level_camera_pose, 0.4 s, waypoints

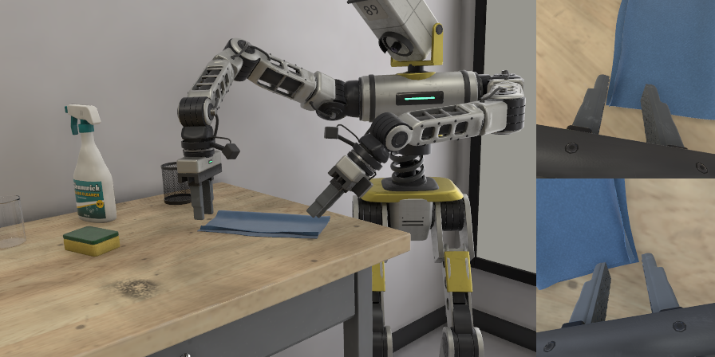R -151 294 1046, 0 100 0, -33 0 -94, 33. L 82 286 983, -70 72 2, 32 29 90, 33. Camera 336, -1 22 98, 100 5 0
R462574512500600500467500406033 L521571496430572502532529590033

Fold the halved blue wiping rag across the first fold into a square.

R466567510500600500458500409028 L523558496432573501532528591028
